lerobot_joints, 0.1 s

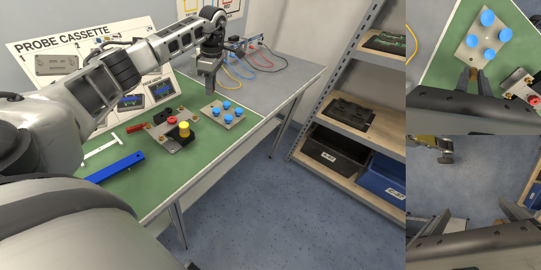R joints -5 122 7 114 -59 78 -79, 351 -370 206, 0 0 -100, 97 24 0, 110. L joints 74 41 -59 61 -111 101 -62, 560 350 91, 1 0 -100, -97 -23 -1, 20. Torso joints 400. Base. Head 36 46. Camera 105 48 424, 56 41 -72, 59 -80 0
{"right_j1.pos": -5.1, "right_j2.pos": 122.5, "right_j3.pos": 7.1, "right_j4.pos": 113.9, "right_j5.pos": -59.4, "right_j6.pos": 78.2, "right_j7.pos": -79.4, "right_grip.pos": 100, "left_j1.pos": 74.2, "left_j2.pos": 41.1, "left_j3.pos": -59.2, "left_j4.pos": 61.3, "left_j5.pos": -110.6, "left_j6.pos": 101.1, "left_j7.pos": -61.9, "left_grip.pos": 18, "t1.pos": 400.1, "forward.pos": 0.0, "left.pos": 0.0, "turn_left.pos": 0.0, "pan.pos": 36.4, "tilt.pos": 45.9}

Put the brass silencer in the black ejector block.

{"right_j1.pos": -5.1, "right_j2.pos": 122.5, "right_j3.pos": 7.2, "right_j4.pos": 113.9, "right_j5.pos": -59.4, "right_j6.pos": 78.2, "right_j7.pos": -79.4, "right_grip.pos": 100, "left_j1.pos": 74.7, "left_j2.pos": 44.6, "left_j3.pos": -56.4, "left_j4.pos": 67.5, "left_j5.pos": -109.4, "left_j6.pos": 106.2, "left_j7.pos": -39.7, "left_grip.pos": 0, "t1.pos": 400.1, "forward.pos": 0.0, "left.pos": 0.0, "turn_left.pos": 0.0, "pan.pos": 36.3, "tilt.pos": 45.8}
